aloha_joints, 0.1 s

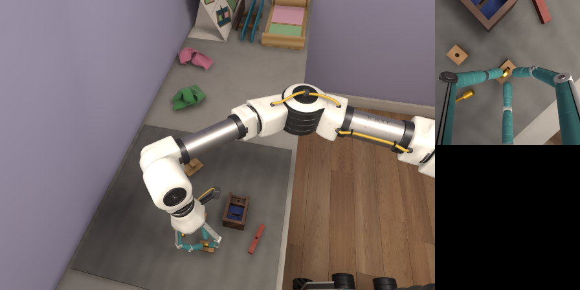R joints 96 23 -90 59 -81 98 117, 635 -83 56, -19 5 -98, -15 99 8, 18, tips 0 -15 200, 13 8 199, -13 8 199. Torso joints 278. Camera 548 173 846, 9 -59 -80, -99 -10 -3
[1.682, 0.409, -1.569, 1.024, -1.418, 1.713, 2.041, 0.10, 0.000, -0.015, 0.200, 0.013, 0.008, 0.199, -0.013, 0.008, 0.199, 0.278]

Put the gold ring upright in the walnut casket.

[1.669, 0.355, -1.571, 0.898, -1.388, 1.778, 1.852, 0.10, 0.000, -0.015, 0.199, 0.013, 0.007, 0.199, -0.013, 0.007, 0.200, 0.278]
